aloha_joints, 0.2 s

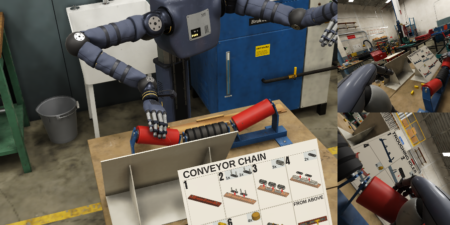R joints 27 97 -59 129 -11 -60 91, 474 -487 122, 44 -46 -77, 84 -9 53, 82, tips 15 -2 124, 21 95 126, 4 96 125, -13 96 122, -27 97 106. L joints 75 29 -30 55 107 -84 -32, 655 161 336, -9 -62 -78, -50 71 -50, 96, tips 15 12 123, 21 -106 124, 4 -106 125, -13 -107 122, -28 -104 102. Torso joints 706. Camera 1650 -1204 1079, -71 47 -53, 58 81 -7
[1.307, 0.499, -0.523, 0.962, 1.869, -1.459, -0.555, 1.00, 0.015, 0.012, 0.123, 0.021, -0.106, 0.124, 0.004, -0.106, 0.125, -0.013, -0.107, 0.122, -0.028, -0.104, 0.102, 0.479, 1.685, -1.022, 2.250, -0.195, -1.045, 1.594, 0.86, 0.015, -0.002, 0.124, 0.021, 0.095, 0.126, 0.004, 0.096, 0.125, -0.013, 0.096, 0.122, -0.027, 0.097, 0.106, 0.706]

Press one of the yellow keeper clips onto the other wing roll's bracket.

[1.306, 0.500, -0.523, 0.963, 1.869, -1.459, -0.554, 1.00, 0.015, 0.012, 0.123, 0.021, -0.106, 0.124, 0.004, -0.106, 0.125, -0.013, -0.107, 0.122, -0.028, -0.104, 0.102, 0.482, 1.698, -1.019, 2.271, -0.185, -1.053, 1.592, 0.86, 0.015, -0.002, 0.124, 0.021, 0.095, 0.125, 0.004, 0.096, 0.125, -0.013, 0.096, 0.122, -0.027, 0.097, 0.106, 0.706]
